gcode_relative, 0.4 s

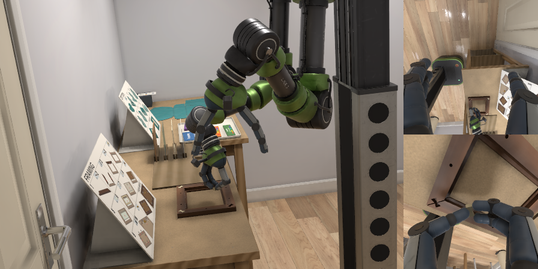R 374 -10 855, 4 -6 -100, 58 -81 8, 5, tips 0 -11 129, 12 11 131, -12 11 131. L 358 496 1157, 2 2 -100, 99 -14 2, 126, tips 0 75 145, 12 -74 147, -12 -74 147. Base. Camera 446 1558 1502, -3 -96 -28, -99 6 -11

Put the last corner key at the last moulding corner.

T1 G91 G1 X-27.3 Y37.7 Z-1.0 A0.0 B0.0 C5.2 S0.0
